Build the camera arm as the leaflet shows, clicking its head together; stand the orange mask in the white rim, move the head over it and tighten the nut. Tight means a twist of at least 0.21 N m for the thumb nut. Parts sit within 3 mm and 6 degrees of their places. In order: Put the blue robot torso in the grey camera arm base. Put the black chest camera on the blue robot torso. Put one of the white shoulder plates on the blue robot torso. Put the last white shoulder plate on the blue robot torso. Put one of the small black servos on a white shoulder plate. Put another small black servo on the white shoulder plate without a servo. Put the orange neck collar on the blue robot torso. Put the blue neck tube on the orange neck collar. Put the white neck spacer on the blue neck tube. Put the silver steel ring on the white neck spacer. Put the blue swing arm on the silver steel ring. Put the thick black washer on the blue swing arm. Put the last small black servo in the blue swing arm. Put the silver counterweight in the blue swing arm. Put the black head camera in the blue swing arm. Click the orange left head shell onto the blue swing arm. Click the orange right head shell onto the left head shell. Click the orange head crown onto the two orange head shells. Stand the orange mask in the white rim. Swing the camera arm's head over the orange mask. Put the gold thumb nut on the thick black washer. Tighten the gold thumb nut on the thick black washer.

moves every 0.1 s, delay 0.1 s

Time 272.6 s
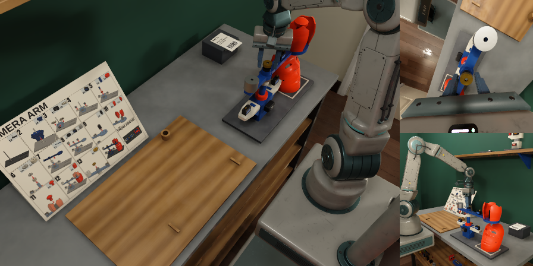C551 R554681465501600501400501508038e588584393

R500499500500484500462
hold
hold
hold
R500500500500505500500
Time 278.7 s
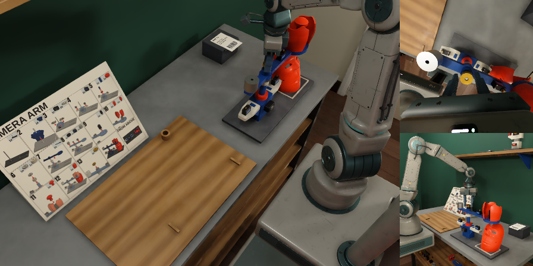C551 R554681465501600499505501600038e588585394

R500500500501437500500
R500500500500437500500
R500500500500437500500
R500500500500436500500
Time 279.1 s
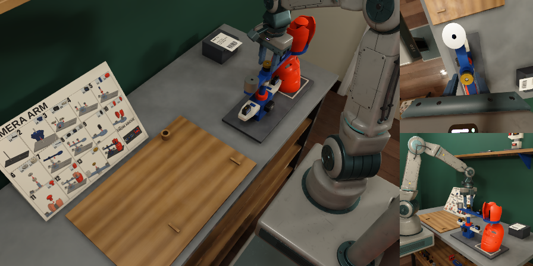C551 R554681465501600500426501567038e588584394

R500500499500437500500
R500500500500450500500
R500500500500473500500
R500500500500492500462
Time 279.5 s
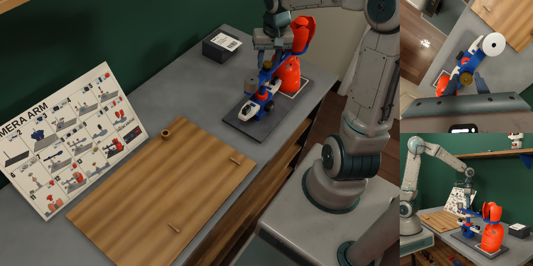C551 R554681465501600501400501491038e589584393

hold
hold
hold
R500500500500514500500
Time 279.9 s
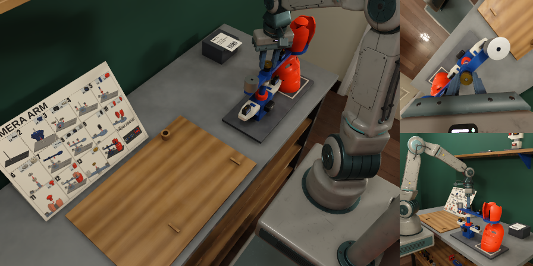C551 R554681465501600501401501483028e589584393

R500500500500537500500
R500500500500555500500
R500500500500562500500
R500500500500563500500
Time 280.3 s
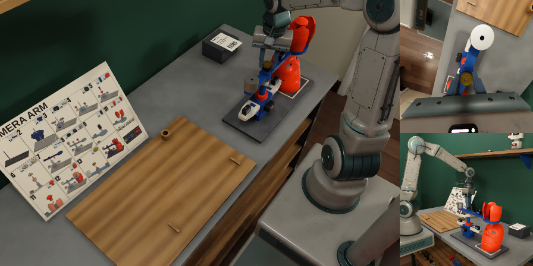C551 R554681465501600501407501537028e588584393

R500500500500563500500
R501500500500563500500
R501500500500564500500
R501500500500564500500
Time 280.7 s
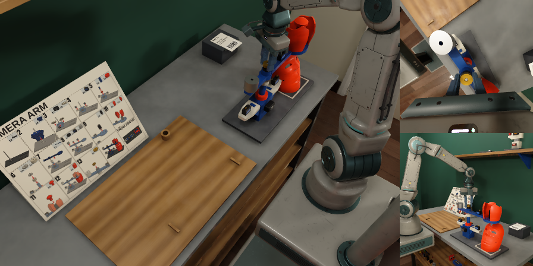C551 R554681465501600500469500595028e587585394

R501500500500563500500
R501500499500563500500
R501500499500563500500
R501500499500564500500
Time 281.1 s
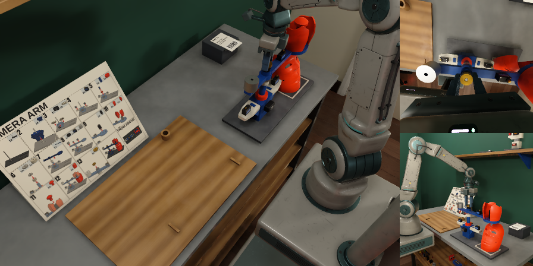C551 R554682465500600500555500584028e587585394

R501500498500564500500
R501500498500563500500
R501500498500563500500
R501500498499563500500
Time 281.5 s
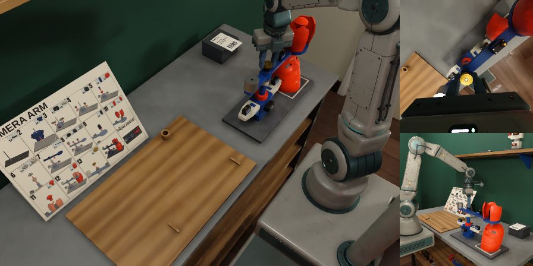C551 R554682465500600500599500511028e586584393

R501500498499563500500
R500500498500563501500e503500499
R500500498500563501500
R500500498500564501500
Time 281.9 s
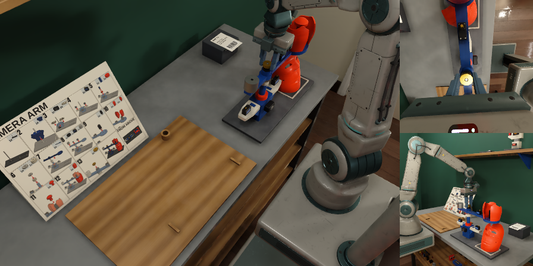C551 R554682465499600501571501430028e586584393

R500500498500563500500
R499500498500563500500
R499500498500563500500
R499500499500564500500
